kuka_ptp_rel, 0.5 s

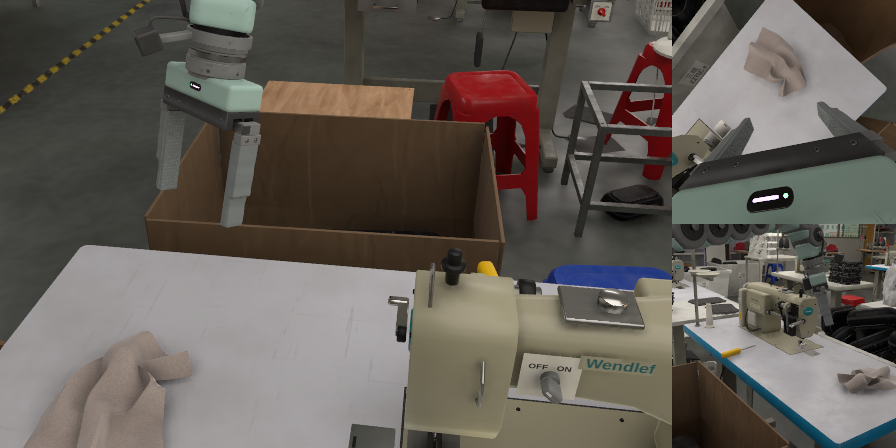R joints 53 31 -34 3 -9 -30 49, 798 -71 231, 24 -16 -96, -57 -82 0, 110. Torso joints 267. Base. Camera 1447 183 641, -83 -12 -55, -14 99 0

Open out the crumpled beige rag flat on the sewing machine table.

PTP_REL {A1 0.16, A2 -0.11, A3 -0.13, A4 -0.26, A5 -0.30, A6 0.38, A7 0.23}
SET_torso({t1 -50.0})
